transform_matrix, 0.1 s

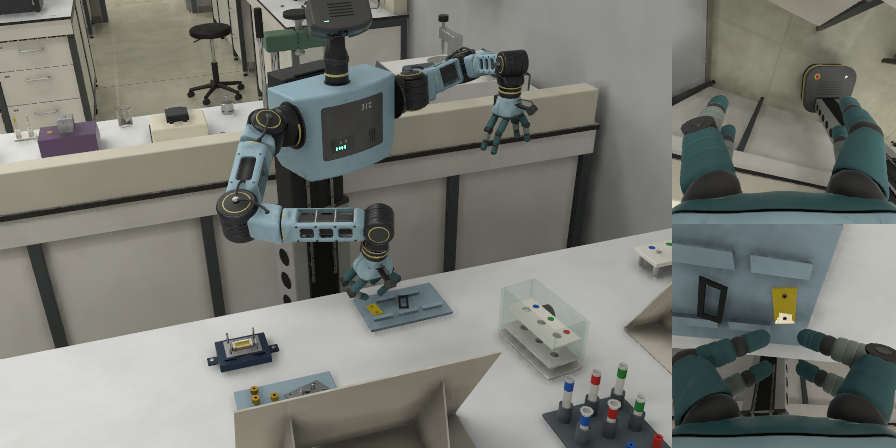R 416 -194 36, -26 5 -96, -19 -98 0, 23, tips 19 -20 109, 19 19 109, -19 20 109, -19 -20 109. L 279 403 211, 0 0 -100, 0 -100 0, 112, tips 19 66 131, 19 -66 131, -19 -66 131, -19 66 131. Base. Camera 1520 -1048 988, -72 50 -48, 59 81 -4
right matrix: 0.948 -0.186 -0.257 0.416 -0.178 -0.983 0.053 -0.194 -0.262 -0.005 -0.965 0.036; gripper: 0.023; thumb: 0.019 -0.020 0.109; index: 0.019 0.019 0.109; middle: -0.019 0.020 0.109; ring: -0.019 -0.020 0.109
left matrix: 1.000 0.000 -0.002 0.279 0.000 -1.000 0.000 0.403 -0.002 0.000 -1.000 0.211; gripper: 0.112; thumb: 0.019 0.066 0.131; index: 0.019 -0.066 0.131; middle: -0.019 -0.066 0.131; ring: -0.019 0.066 0.131
base: 0.000 0.000 0.000

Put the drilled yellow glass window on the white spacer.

right matrix: 0.948 -0.186 -0.257 0.416 -0.179 -0.982 0.053 -0.194 -0.262 -0.004 -0.965 0.034; index: 0.019 0.020 0.109
left matrix: 1.000 0.000 -0.002 0.279 0.000 -1.000 0.001 0.403 -0.002 -0.001 -1.000 0.211
